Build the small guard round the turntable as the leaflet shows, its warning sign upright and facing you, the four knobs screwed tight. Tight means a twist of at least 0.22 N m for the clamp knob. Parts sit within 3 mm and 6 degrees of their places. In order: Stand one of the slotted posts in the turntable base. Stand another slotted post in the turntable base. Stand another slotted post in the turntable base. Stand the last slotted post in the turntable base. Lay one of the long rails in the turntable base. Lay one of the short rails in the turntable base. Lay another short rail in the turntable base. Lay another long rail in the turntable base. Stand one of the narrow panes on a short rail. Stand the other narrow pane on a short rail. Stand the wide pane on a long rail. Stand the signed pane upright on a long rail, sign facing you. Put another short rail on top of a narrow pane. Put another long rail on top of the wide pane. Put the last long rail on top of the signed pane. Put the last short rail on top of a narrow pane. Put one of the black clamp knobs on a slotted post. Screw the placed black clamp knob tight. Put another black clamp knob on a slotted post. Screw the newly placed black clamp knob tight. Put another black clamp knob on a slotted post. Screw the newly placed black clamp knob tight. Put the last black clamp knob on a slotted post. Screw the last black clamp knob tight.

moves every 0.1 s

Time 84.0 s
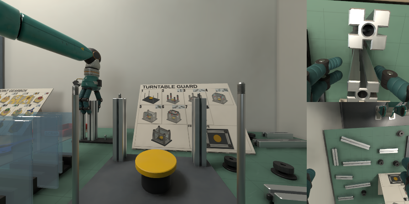C500 R613436268500600500400500510126t500425646i512574647m488574647e608413203 L432508364500600500509500600046t500533646i512469647m488469647e404449295 E506500

Lt500494500i500505500m500505500
Lt500494500i500506500m500505500
Lt500494500i500506500m500505500
Lt500494500i500506500m500505500
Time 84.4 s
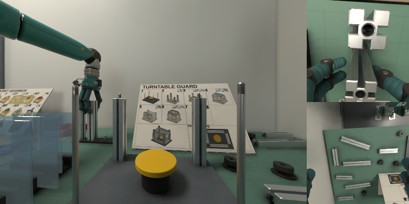C500 R613436268500600500400500510126t500425646i512574647m488574647e608413203 L432508364500600500509500600033t500526646i512475647m488475647e404449295 E506500

Lt500494500i500506500m500505500
Lt500494500i500506500m500505500
Lt500499500i500502500m500505500
Lt500496499i500503499m500502499
Lt500486494i500510496m500509496
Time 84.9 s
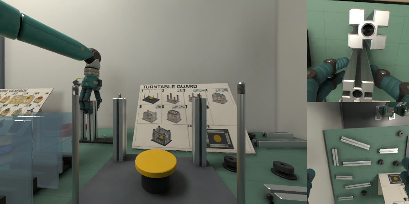C500 R613436268500600500400500510126t500425646i512574647m488574647e608413203 L432507364500600500509500600027t500523646i512479647m488479647e404449295 E506500

Lt500476489i500517493m500516493
Lt500474488i500520492m500520493
Lt500480491i500517494m500516495
hold
Lt500480491i500517494m500516494
Lm500517494
Li500518493
L500498500t500479490m500517493
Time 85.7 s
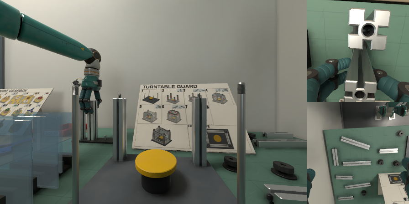C500 R613436268500600500400500510126t500425646i512574647m488574647e608413203 L432508364500600500509500600017t500517644i512483646m488483646e405450295 E506500

L500494500t500478490m500517493
L500488500t500478489i500518493
L501483500
L501478500
